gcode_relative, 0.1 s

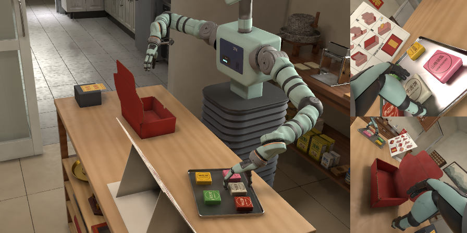R 429 -198 198, 13 12 -98, 73 66 18, 61, tips 13 3 105, 17 76 106, 3 77 105. L 461 580 30, 0 0 -100, -93 37 0, 72, tips 12 3 104, 18 -82 105, 4 -82 105. Base. Camera 1242 1450 877, -45 -77 -46, -87 48 5

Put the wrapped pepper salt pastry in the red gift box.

T1 G91 G1 X0.0 Y0.0 Z0.0 A0.0 B0.0 C0.0 S61.3
T2 G91 G1 X-0.1 Y-0.1 Z-2.2 A0.0 B0.0 C0.0 S71.6
